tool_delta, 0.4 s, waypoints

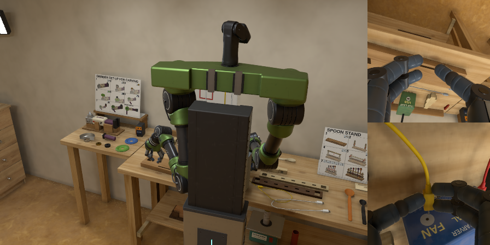R 377 1140 1779, -34 90 28, -87 -42 27, 8, tips 0 -13 128, 12 12 130, -12 12 130. L -166 993 1655, 7 95 30, -98 0 22, 15, tips 0 17 145, 12 -16 146, -12 -16 146. Base. Camera 2030, 0 42 91, 100 0 0

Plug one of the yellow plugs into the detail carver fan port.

R489497503500498500492t500505497i500493496m500493496 L500500500500500500501t500500500i500500500m500500500 B500500500
